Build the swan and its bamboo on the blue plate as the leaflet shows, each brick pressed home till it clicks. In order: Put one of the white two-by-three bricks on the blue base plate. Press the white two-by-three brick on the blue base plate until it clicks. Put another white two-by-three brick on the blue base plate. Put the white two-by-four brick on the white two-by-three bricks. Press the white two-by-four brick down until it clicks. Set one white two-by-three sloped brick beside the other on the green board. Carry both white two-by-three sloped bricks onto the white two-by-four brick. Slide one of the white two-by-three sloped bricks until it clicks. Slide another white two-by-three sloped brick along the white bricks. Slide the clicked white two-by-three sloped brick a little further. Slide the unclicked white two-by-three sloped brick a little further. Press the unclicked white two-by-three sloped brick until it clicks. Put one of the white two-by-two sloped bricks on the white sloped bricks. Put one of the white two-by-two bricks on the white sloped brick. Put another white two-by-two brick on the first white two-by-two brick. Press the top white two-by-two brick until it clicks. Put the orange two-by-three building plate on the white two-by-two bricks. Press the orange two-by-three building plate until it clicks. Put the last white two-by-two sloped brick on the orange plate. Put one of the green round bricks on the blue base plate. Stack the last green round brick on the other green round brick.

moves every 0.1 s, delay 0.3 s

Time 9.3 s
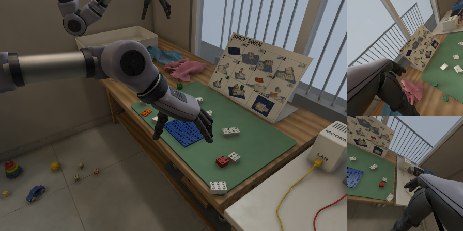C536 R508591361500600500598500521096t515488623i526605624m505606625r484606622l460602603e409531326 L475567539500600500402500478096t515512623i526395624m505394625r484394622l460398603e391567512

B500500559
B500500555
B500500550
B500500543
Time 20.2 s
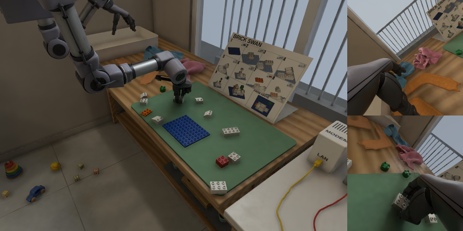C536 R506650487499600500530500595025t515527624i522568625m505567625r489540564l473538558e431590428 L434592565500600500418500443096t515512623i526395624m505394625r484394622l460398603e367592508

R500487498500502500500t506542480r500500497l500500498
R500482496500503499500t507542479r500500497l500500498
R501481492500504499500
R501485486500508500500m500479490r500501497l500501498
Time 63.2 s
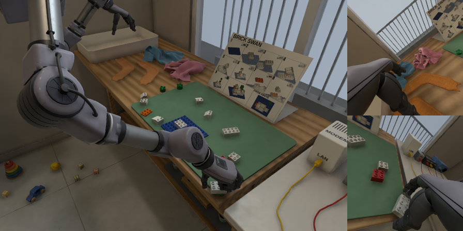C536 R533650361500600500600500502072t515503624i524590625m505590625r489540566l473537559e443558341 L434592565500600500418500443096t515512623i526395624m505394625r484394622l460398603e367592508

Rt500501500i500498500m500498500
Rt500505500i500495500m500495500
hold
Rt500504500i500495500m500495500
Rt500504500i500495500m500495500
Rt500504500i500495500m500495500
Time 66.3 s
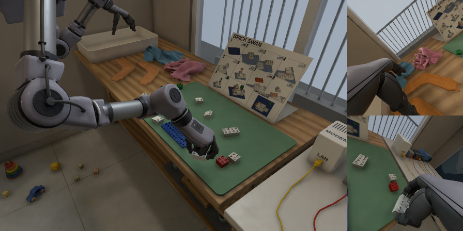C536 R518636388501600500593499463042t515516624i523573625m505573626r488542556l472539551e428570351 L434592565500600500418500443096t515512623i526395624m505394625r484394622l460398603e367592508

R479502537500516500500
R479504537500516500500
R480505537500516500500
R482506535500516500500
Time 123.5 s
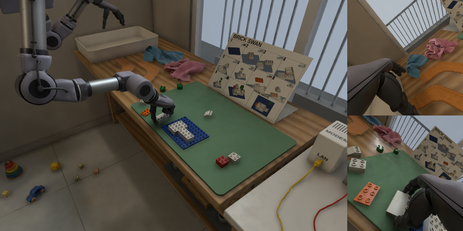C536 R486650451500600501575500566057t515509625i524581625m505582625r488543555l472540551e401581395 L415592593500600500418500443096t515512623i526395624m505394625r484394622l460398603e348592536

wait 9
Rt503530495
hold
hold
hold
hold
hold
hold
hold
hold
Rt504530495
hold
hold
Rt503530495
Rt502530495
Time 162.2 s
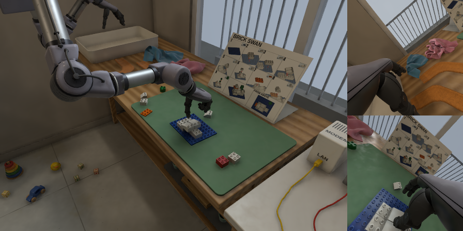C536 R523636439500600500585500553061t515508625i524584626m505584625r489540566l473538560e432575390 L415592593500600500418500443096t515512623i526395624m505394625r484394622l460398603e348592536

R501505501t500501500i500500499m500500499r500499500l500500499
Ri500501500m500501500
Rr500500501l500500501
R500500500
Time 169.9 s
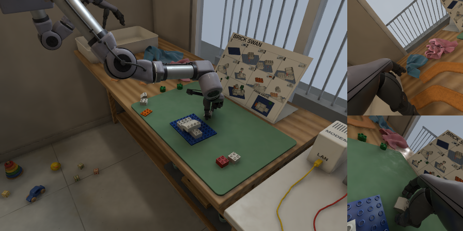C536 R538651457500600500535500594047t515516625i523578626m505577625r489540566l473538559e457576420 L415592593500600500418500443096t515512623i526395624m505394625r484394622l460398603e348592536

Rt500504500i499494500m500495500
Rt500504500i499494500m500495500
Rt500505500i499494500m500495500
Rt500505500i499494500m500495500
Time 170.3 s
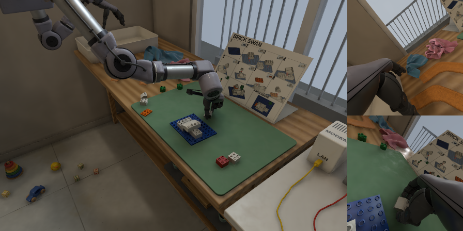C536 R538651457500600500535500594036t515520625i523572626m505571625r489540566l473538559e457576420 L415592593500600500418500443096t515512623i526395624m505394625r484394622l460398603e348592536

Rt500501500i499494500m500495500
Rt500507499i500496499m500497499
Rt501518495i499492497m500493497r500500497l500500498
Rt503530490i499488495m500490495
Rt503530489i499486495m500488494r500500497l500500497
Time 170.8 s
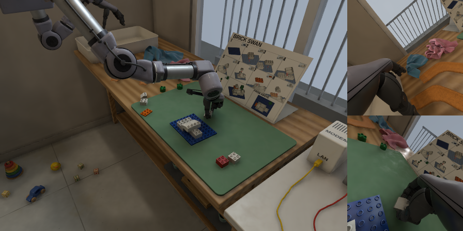C536 R538650457500600500535500594028t515522625i522565626m505566626r489540566l473538559e457576420 L415592593500600500418500443096t515512623i526395624m505394625r484394622l460398603e348592536

Rt503529490i499484495m500486494r500500497
Rr500500497l500500498
Rr500500497l500500498
Rr500500497l500500498
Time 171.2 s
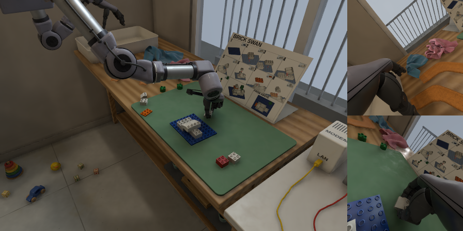C536 R538651457500600500535500594026t515526624i522566625m505566625r489540563l473538557e457576420 L415592593500600500418500443096t515512623i526395624m505394625r484394622l460398603e348592536

R500495499
R500488499500502500500r500501497l500501498
R501481496500505499500
R501477494500507499500
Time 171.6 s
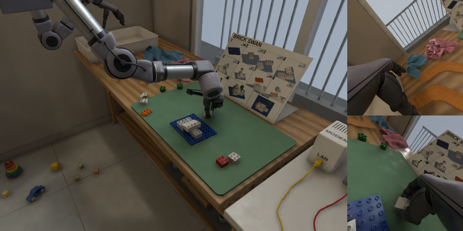C536 R538650457500600500535500594026t515525624i522566625m505566625r489540559l473538554e457576420 L415592593500600500418500443096t515512623i526395624m505394625r484394622l460398603e348592536

R501476487500511500500t504529490r500501499l500501498
R500480478500514500500
R497485468500516500500
R494489462500517500500
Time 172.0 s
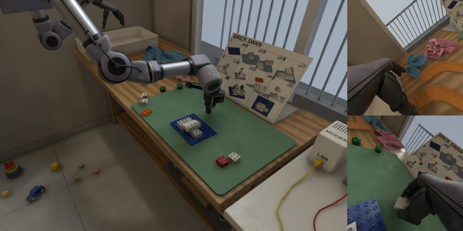C536 R539640454501600500545500589026t515525624i522566625m505566625r488541557l473539553e453576411 L415592593500600500418500443096t515512623i526395624m505394625r484394622l460398603e348592536

R490493460501517500500
R486497460501516500500
R482500461500515500500
R480501463500514500500
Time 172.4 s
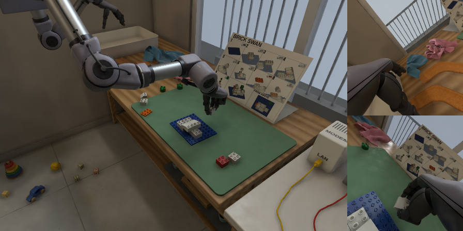C536 R536635439501600500566500575026t515525624i522566625m505566625r488542556l472539551e446571394 L415592593500600500418500443096t515512623i526395624m505394625r484394622l460398603e348592536

R480503470500513500500
R484506480500511500500
R488511489501508500500
R492515496501505500500
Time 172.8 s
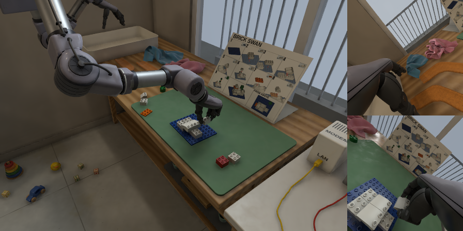C536 R528635423501600499580500560026t515525624i522566625m505566625r488542556l472539551e437562377 L415592593500600500418500443096t515512623i526395624m505394625r484394622l460398603e348592536

R495514499500503500500
hold
hold
hold
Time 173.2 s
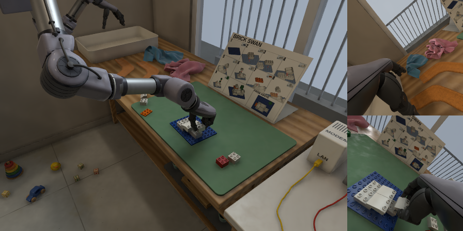C536 R524641420501600500585499552026t515525624i522566625m505566625r488542556l472539551e433564377 L415592593500600500418500443096t515512623i526395624m505394625r484394622l460398603e348592536

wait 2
R499501501
R498501502500500501500
R497501503
R497502504
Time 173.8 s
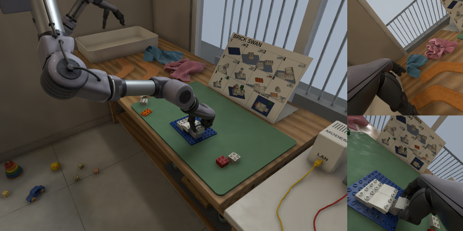C536 R524641420501600500585499552026t515525624i522566625m505566625r488542556l472539551e433564378 L415592593500600500418500443096t515512623i526395624m505394625r484394622l460398603e348592536

R497503504
R498504503
R499505502501500501500
R500505500
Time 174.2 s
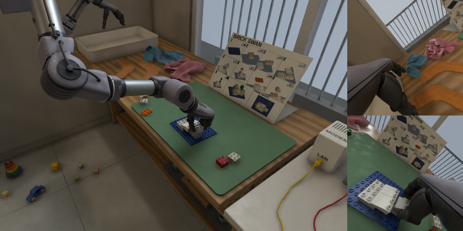C536 R522642422500600500585500552026t515525624i522566625m505566625r488542556l472539551e432566378 L415592593500600500418500443096t515512623i526395624m505394625r484394622l460398603e348592536

R500504500500500500500
R499503500
R499503500
hold
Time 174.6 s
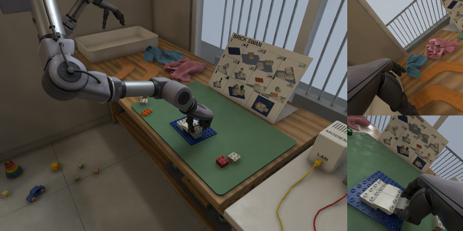C536 R522644422499600501585500552025t515525624i522566625m505566625r488542556l472539551e432567380 L415592593500600500418500443096t515512623i526395624m505394625r484394622l460398603e348592536

hold
Rt506540482i498478492m500481491r500501500l500501500
Rt507544479i498476491m500479490
R499504500
R499505500
R499506500
R498507500499500500500
R498506500
R498507500
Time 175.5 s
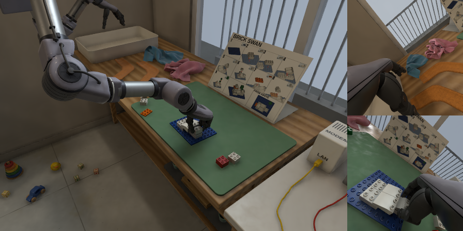C536 R522644422500600501585500552025t515526624i522565625m505566625r488543556l472540551e431567380 L415592593500600500418500443096t515512623i526395624m505394625r484394622l460398603e348592536

R498508500
hold
R497509499499501500500t505544479
R497510499
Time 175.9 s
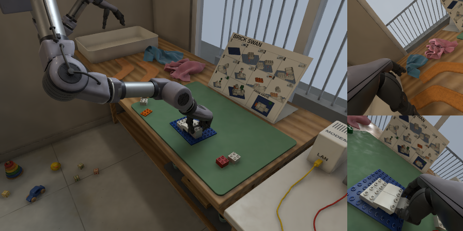C536 R522645422500600500585500553025t515525624i522565625m505565624r488543556l472540551e431568381 L415592593500600500418500443096t515512623i526395624m505394625r484394622l460398603e348592536

hold
R497510499
hold
hold
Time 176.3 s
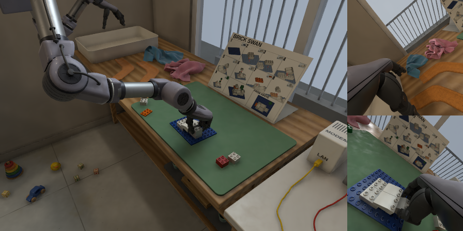C536 R522645422501600499585500552025t515525624i522565625m505565624r488543556l472540551e431568381 L415592593500600500418500443096t515512623i526395624m505394625r484394622l460398603e348592536

R497508499
R498505499501500501500
R498503499
R499502499501500501500
R499501500
hold
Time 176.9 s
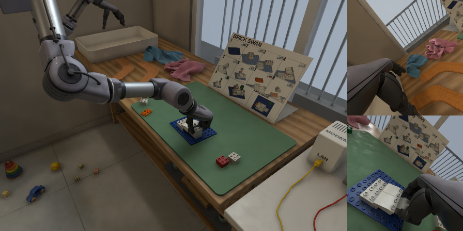C536 R522644422500600500585500552025t514525624i522565625m505565624r488543556l472540551e431568380 L415592593500600500418500443096t515512623i526395624m505394625r484394622l460398603e348592536

hold
Rt503524492i499488496m500489496
Rt501500500i500499500m500499500
Rt500499500i500501500m500501500
hold
Rt500500499i500501500m500501500
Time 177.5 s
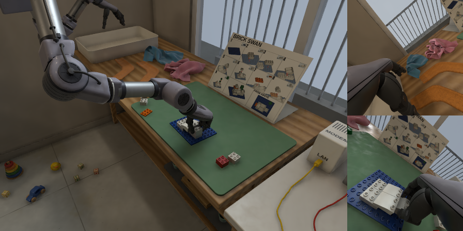C536 R522644422499600501585500552026t514524624i522566625m505566625r488543556l472540551e431567380 L415592593500600500418500443096t515512623i526395624m505394625r484394622l460398603e348592536

hold
Rt500496500i500504500m500504500
Rt500493500i501509499m500509499r500498504l500498504
Rt500492500i501512499m500513499r500499505l500499504
Rt501494500m500509500r500499505l500499505
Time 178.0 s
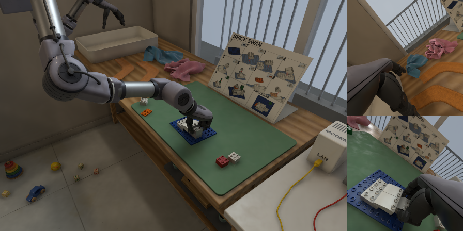C536 R522645422499600501585500552030t514523624i522568626m505568625r488543556l472540551e431568380 L415592593500600500418500443096t515512623i526395624m505394625r484394622l460398603e348592536

Ri500504500m500504501r500499505l500499504
Rm500500501r500499505l500499504
R500500499r500499504
hold
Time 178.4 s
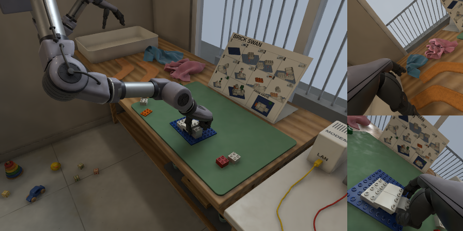C536 R522645422499600501585500552050t515515624i523580625m505580624r488541561l473539556e431568380 L415592593500600500418500443096t515512623i526395624m505394625r484394622l460398603e348592536

R501498499
R501495499
R502490498
R502485498
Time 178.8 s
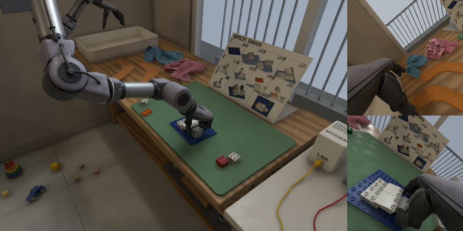C536 R522645422499600501585500552051t515514624i523580625m505580625r489540566l473538559e431567380 L415592593500600500418500443096t515512623i526395624m505394625r484394622l460398603e348592536

R502486498
R501492499
hold
hold
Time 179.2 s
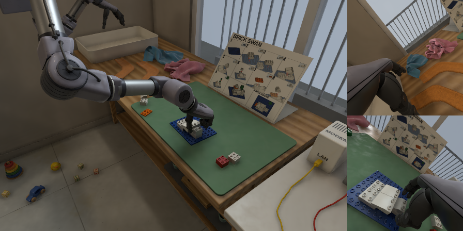C536 R523640421499600500585500552051t515514624i523580625m505580625r489540566l473538559e433563376 L415592593500600500418500443096t515512623i526395624m505394625r484394622l460398603e348592536

hold
R503499497500503500500t500498500i500502500m500502500
R505498494500506500500
R509496490500510500500
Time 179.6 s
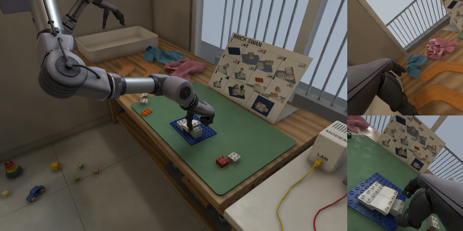C536 R523639421499600501585500552051t515514624i523580625m505580625r489540566l473538559e433562376 L415592593500600500418500443096t515512623i526395624m505394625r484394622l460398603e348592536

R511495487500514500500
R513495485499516499500
R514496484499517499500
R514497483500519500500
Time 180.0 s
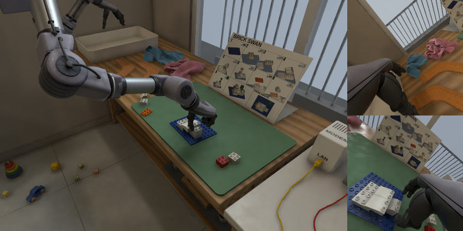C536 R525637418499600501591500542054t515512624i524581625m505581625r489540566l473538559e434562375 L415592593500600500418500443096t515512623i526395624m505394625r484394622l460398603e348592536

R514497484500518500500
R514498485499518499500
R513500486499518499500
R513501486499518500500
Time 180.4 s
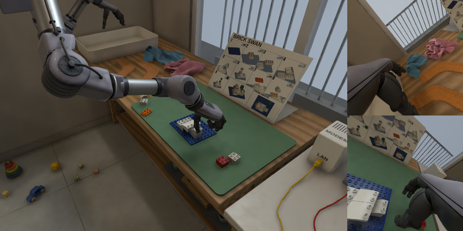C536 R531636411499600501599500517054t515512624i524581625m505582625r489540566l473538559e435563377 L415592593500600500418500443096t515512623i526395624m505394625r484394622l460398603e348592536

R513501486500518500500
R513501487500518500500
R513503487499518500500
R513504488499519500500
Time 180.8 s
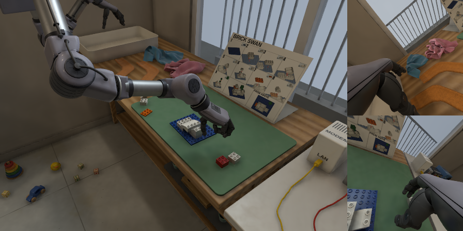C536 R537636404500600500599500490054t515512624i524581625m505582625r489540566l473538559e438566382 L415592593500600500418500443096t515512623i526395624m505394625r484394622l460398603e348592536

R513504488499519500500
R513505488500518500500
R512505488500518500500
R512506489499518500500
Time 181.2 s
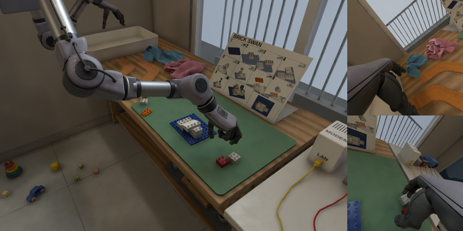C536 R543637399500600500593500463054t515512624i524581625m505582625r489540566l473538559e442570390 L415592593500600500418500443096t515512623i526395624m505394625r484394622l460398603e348592536

R512507489499518500500
R511507491499516499500
R509507492499515499500
R506506494499512500500
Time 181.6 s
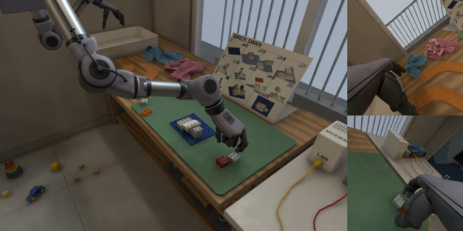C536 R548639394499600501579501439054t515512624i524581625m505582625r489540566l473538559e449573400 L415592593500600500418500443096t515512623i526395624m505394625r484394622l460398603e348592536

R505505496500508500500
R503503498500504500500
hold
hold
